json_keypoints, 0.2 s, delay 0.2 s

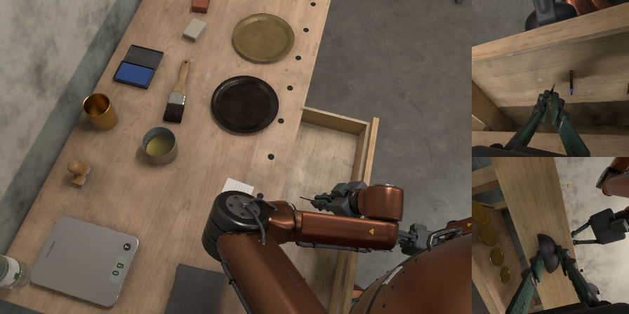R 297 -128 48, 71 70 0, 0 0 100, 32. L 420 -40 90, 41 13 -90, -31 95 0, 6. Camera 255 340 1113, 36 -21 -91, -48 -88 2
{"right": {"points": [211.5, -212.8, 48.0, 296.8, -128.3, 22.3, 296.8, -128.4, 74.3]}, "left": {"points": [371.5, -55.8, 198.9, 416.1, -27.7, 90.3, 424.2, -52.7, 90.3]}}

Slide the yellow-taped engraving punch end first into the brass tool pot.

{"right": {"points": [208.7, -214.6, 49.0, 294.0, -130.2, 39.1, 294.0, -130.2, 59.1]}, "left": {"points": [365.8, -60.7, 204.5, 411.1, -35.2, 95.9, 417.5, -54.7, 95.8]}}
